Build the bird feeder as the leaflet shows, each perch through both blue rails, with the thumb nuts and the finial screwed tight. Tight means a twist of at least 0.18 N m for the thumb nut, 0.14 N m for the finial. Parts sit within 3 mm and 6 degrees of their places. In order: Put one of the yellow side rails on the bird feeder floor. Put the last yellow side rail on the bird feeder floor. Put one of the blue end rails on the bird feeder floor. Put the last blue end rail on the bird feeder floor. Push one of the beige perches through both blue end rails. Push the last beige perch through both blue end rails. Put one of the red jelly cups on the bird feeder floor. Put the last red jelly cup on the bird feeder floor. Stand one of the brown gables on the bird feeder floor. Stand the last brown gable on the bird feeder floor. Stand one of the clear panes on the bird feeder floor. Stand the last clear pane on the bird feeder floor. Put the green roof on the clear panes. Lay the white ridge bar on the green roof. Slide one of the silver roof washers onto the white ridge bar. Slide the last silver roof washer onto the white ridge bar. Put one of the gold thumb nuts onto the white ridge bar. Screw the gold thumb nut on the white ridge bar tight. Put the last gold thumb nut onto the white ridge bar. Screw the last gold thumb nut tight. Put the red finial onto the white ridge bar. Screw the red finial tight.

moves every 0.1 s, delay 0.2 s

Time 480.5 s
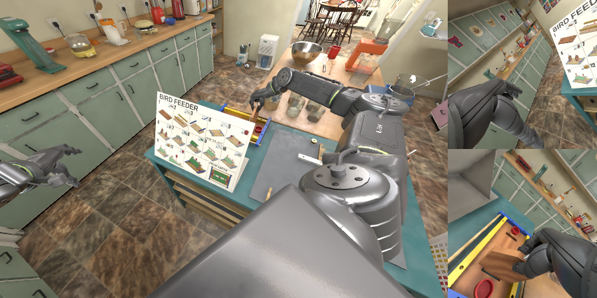C552 R538612398499600502416498554007t512526605i520545606m505547606r491536547l482535543e591560320 L396590302491597524533526409081t513510603i518411604m503410605r489410602l476412586e378550200 E465552

R500504499
R500503499
R500502498
Rt504520493i498489495
hold
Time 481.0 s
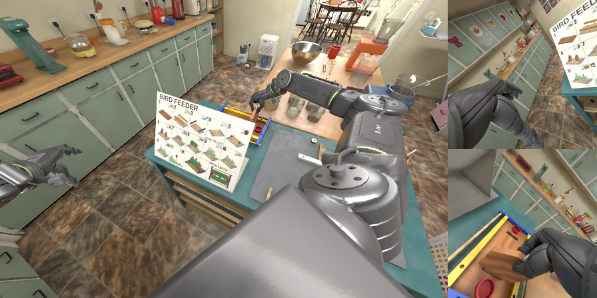C552 R538614398499600502416498554007t512526605i520545606m505547606r491536547l482535543e591560320 L396590302491597524533526409081t513510603i518411604m503410605r489410602l476412586e378550200 E465552

R500499499
hold
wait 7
R500499499500501500500
R499500499
R499500500500501499500
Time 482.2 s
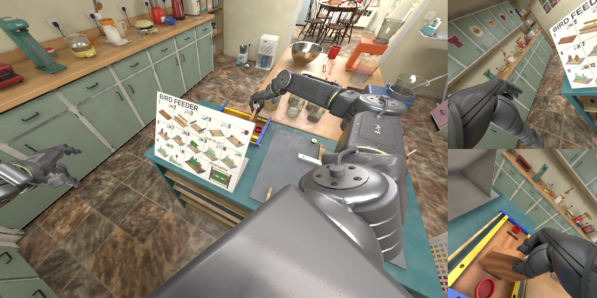C552 R538615398499600502416498554007t513526605i521545606m505547606r491536547l482535543e591560320 L396590302491597524533526409081t513510603i518411604m503410605r489410602l476412586e378550200 E465552

R499500500
hold
hold
hold
hold
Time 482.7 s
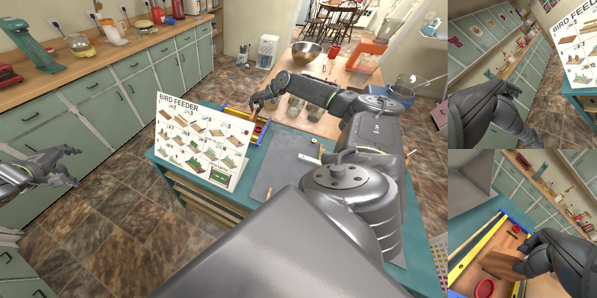C552 R538615399500600502416499555007t513526605i521545606m505547606r491536547l482535543e590561321 L396590302491597524533526409081t513510603i518411604m503410605r489410602l476412586e378550200 E465552

hold
R500499499
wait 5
R501499498
R502499497
hold
hold
Rt505519493
hold
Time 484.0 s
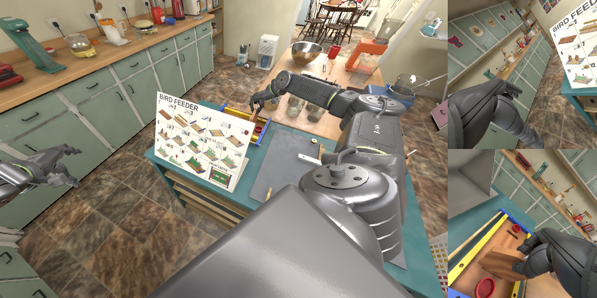C552 R538615399500600502416499555007t513526605i521545606m505547606r491536547l482535543e591560321 L396590302491597524533526409081t513510603i518411604m503410605r489410602l476412586e378550200 E465552

hold
hold
hold
R499500498t503519494
hold
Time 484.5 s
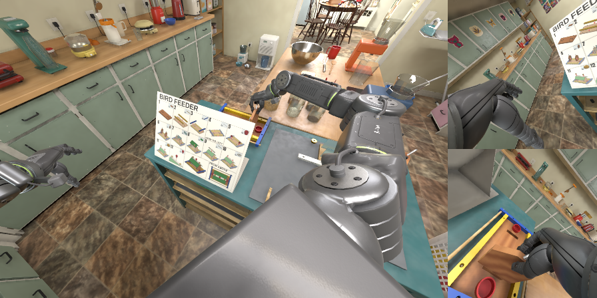C552 R538615398500600502416499555007t514526605i521545606m505547606r491536547l482535543e591561321 L396590302491597524533526409081t513510603i518411604m503410605r489410602l476412586e378550200 E465552

hold
R500500499
hold
R500501499
hold
R501501499
hold
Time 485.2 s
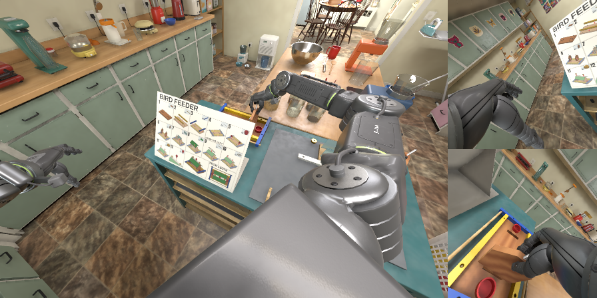C552 R538616399500600502416499555007t514526605i521545606m505547606r491536547l482535543e590561321 L396590302491597524533526409081t513510603i518411604m503410605r489410602l476412586e378550200 E465552

hold
hold
Rt502519494
hold
hold
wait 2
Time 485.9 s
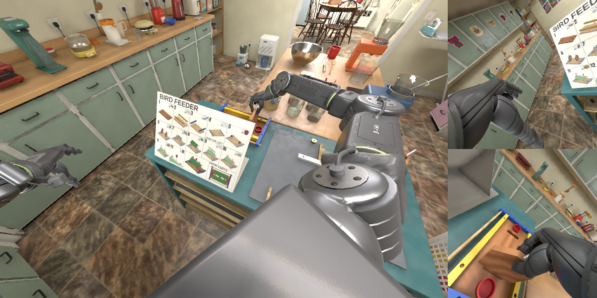C552 R538616399500600502416499555007t514526605i521545606m505547605r491536547l482535543e590561321 L396590302491597524533526409081t513510603i518411604m503410605r489410602l476412586e378550200 E465552

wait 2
R500500499
R500499499
R500498499
R501497499
R501497500499500501500
R501497500498500501500
R501498500498499501500
R501498500498499501500
R501498501498499502500
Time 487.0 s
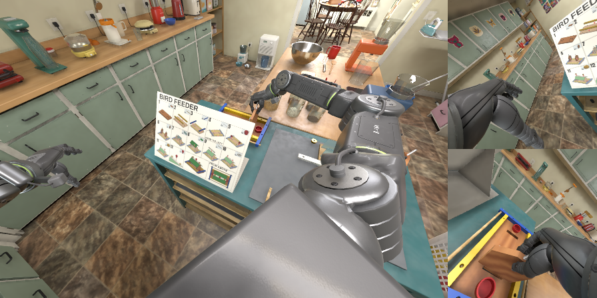C552 R538615399499600501416499555007t513526605i521545606m505547606r491536547l482535543e590561321 L396590302491597524533526409081t513510603i518411604m503410605r489410602l476412586e378550200 E465552

R500498501498499502500
R500498501498498501500
hold
R500499500499499501500
R501499499
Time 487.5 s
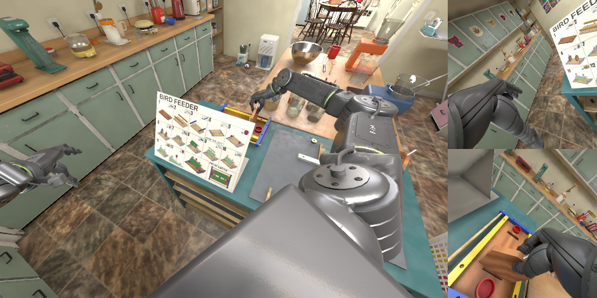C552 R538615400497600497415499553007t513526605i521545606m505547606r491536547l482535543e588562322 L396590302491597524533526409081t513510603i518411604m503410605r489410602l476412586e378550200 E465552

hold
hold
hold
hold
hold
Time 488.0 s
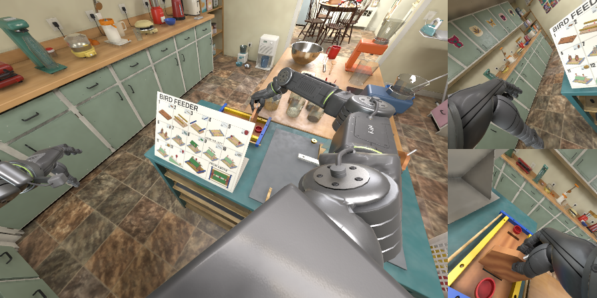C552 R539615400496600496415499553007t513526605i521545606m505547606r491536547l482535543e588563323 L396590302491597524533526409081t513510603i518411604m503410605r489410602l476412586e378550200 E465552

hold
hold
hold
hold
hold
hold
R500499498
R501499498
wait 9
R500500498
hold
hold
R500500499
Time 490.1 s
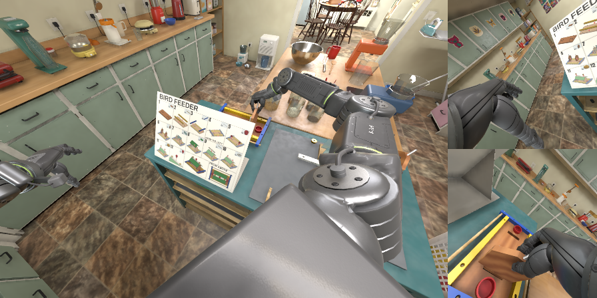C552 R539615400496600496415499553007t513526605i521545606m505547606r491536547l482535543e588562322 L396590302491597524533526409081t513510603i518411604m503410605r489410602l476412586e378550200 E465552

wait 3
R500499498
hold
hold
Rt502520493i496488495m499494497
hold
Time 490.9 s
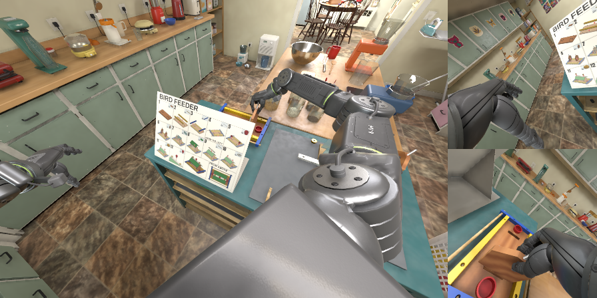C552 R539616400496600496415499553007t513526605i521545606m505547606r491536547l482535543e588563322 L396590302491597524533526409081t513510603i518411604m503410605r489410602l476412586e378550200 E465552

hold
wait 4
R499499498501500499500
R499499497
R499500496502500498500
R499500496502500498500
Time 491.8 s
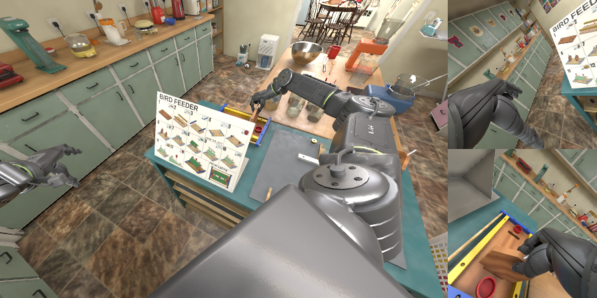C552 R539616400496600496415499553007t513526605i520545606m505547606r491536547l482535543e588563322 L396590302491597524533526409081t513510603i518411604m503410605r489410602l476412586e378550200 E465552

R498501496502500498500
R498501497502500499500
R498501497502500499500
R498500496502500499500
R499500497502500499500
